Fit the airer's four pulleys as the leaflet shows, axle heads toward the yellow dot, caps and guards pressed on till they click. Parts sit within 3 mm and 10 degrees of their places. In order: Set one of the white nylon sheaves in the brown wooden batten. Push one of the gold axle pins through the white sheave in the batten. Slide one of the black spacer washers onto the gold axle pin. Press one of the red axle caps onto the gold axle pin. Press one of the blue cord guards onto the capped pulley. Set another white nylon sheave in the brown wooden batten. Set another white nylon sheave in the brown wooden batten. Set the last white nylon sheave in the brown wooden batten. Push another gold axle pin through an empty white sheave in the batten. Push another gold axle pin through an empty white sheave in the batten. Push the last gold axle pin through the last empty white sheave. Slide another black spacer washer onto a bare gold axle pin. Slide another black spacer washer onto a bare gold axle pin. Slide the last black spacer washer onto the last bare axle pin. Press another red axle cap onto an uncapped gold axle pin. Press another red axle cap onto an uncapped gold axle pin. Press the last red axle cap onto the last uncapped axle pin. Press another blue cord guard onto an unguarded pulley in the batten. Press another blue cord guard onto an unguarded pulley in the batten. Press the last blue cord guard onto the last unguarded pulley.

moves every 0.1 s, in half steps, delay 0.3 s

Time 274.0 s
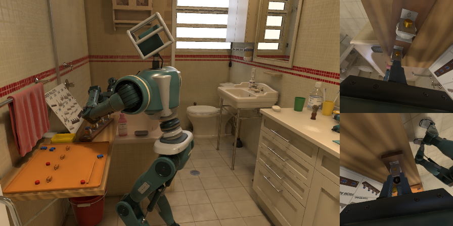C517 R391625667493582444599500486020e467585684 L387624653508580559401502511000e399598549

hold
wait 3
R499508499497500500500 L500514497
R499516499 L499528493
R499530499497500500500 L496536493
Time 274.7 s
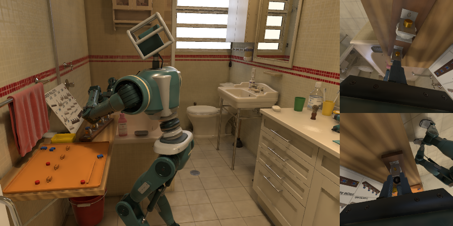C517 R391625667493583444599500487020e467585684 L387624653508580559401502511000e399598549

R500540497497500500500 L497538494
R500540497497500500500 L497538497
R497530500 L499532501501500499500
R497524500 L500520506
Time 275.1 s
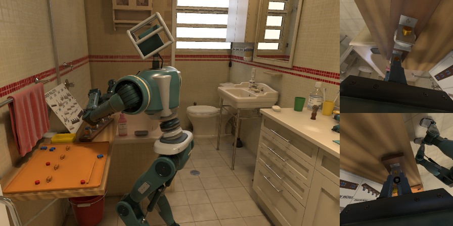C517 R390630667493581442599499487020e467586683 L387630652508580559401501511000e400600548

R500518500 L502510509
R500510500 L503504506
hold
hold
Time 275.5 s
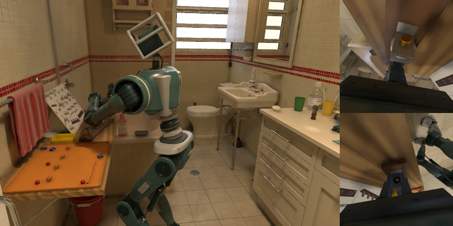C517 R390636667493581442599499487020e466589681 L386636652508580560401502511000e401603548

R500500500
R499500499
R498502491499502501500
R497502484
R499500484
R501500486
